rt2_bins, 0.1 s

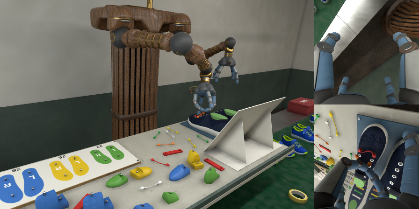R 495 107 105, 36 -33 -87, 58 81 -7, 0, tips 0 -8 165, 131 0 169, 0 8 165, -131 0 169. L 267 605 220, 0 0 -100, 0 -100 0, 195, tips 0 110 179, 110 0 179, 0 -110 179, -110 0 179. Base. Camera 1336 -947 557, -74 60 -31, 62 79 4

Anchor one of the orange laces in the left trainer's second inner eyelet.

0 128 128 128 128 128 128 255 128 128 128 128 128 128 128 128 128 128 128 128 128 128 128 128 128 128 0 128 128 128 128 128 128 128 128 128 128 128 128 128 128 128
